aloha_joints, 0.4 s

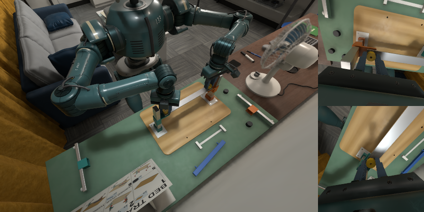R joints 94 34 -88 109 -85 92 -64, 413 -99 154, 0 1 -100, 66 75 0, 26. L joints 87 43 -79 112 -89 99 65, 415 159 157, -1 0 -100, -6 -100 0, 25. Torso joints 355. Base. Camera 692 -286 697, -48 27 -83, 54 84 -4
[1.515, 0.758, -1.387, 1.954, -1.546, 1.721, 1.130, 0.23, 1.638, 0.590, -1.544, 1.900, -1.492, 1.608, -1.113, 0.23, 0.355, 0.000, 0.000, 0.000]

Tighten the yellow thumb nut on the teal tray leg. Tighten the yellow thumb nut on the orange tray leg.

[1.505, 0.762, -1.378, 1.956, -1.552, 1.720, 0.255, 0.00, 1.645, 0.590, -1.555, 1.903, -1.490, 1.599, -0.238, 0.00, 0.356, 0.000, 0.000, 0.000]
